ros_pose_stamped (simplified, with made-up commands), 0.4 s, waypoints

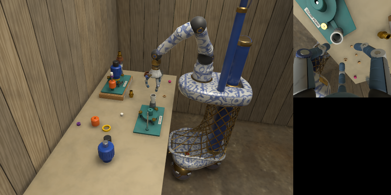R 403 141 191, 1 2 -100, 45 -89 -1, 70, tips 0 -43 146, 37 22 146, -37 21 146. Base. Camera 293 1491 1042, 10 -81 -57, -99 -14 3
pose: {position: {x: 0.4029, y: 0.1415, z: 0.1906}, orientation: {x: -0.973, y: -0.233, z: -0.007, w: 0.007}}
gripper: {position: 0.0699}
thumb: {thumb_x: 0.0000, thumb_y: -0.0432, thumb_z: 0.1461}
index: {index_x: 0.0372, index_y: 0.0217, index_z: 0.1463}
middle: {middle_x: -0.0369, middle_y: 0.0211, middle_z: 0.1460}
base: {forward: 0.0000, left: 0.0000, turn_left: 0.000}

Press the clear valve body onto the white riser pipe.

pose: {position: {x: 0.4000, y: -0.0009, z: 0.1808}, orientation: {x: -0.972, y: -0.237, z: -0.004, w: 0.003}}
gripper: {position: 0.0708}
thumb: {thumb_x: 0.0000, thumb_y: -0.0431, thumb_z: 0.1461}
index: {index_x: 0.0375, index_y: 0.0215, index_z: 0.1462}
middle: {middle_x: -0.0374, middle_y: 0.0214, middle_z: 0.1460}
